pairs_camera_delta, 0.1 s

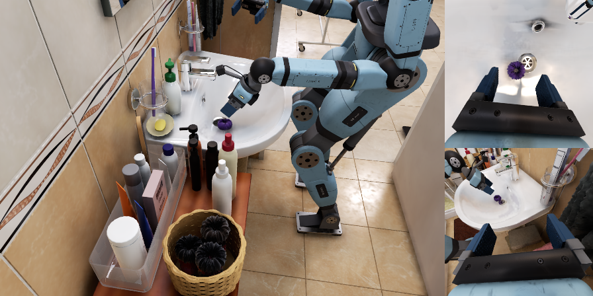R 91 -526 1285, -53 77 -35, -84 -44 32, 94. L 27 -143 1082, -53 49 69, 32 -64 70, 70. Camera 701, 0 -74 -67

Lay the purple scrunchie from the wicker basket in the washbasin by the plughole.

R: position x=+0 y=+0 z=+0 | L: position x=+19 y=-30 z=-30 rotation rx=+0.4 ry=-0.6 rz=+0.7
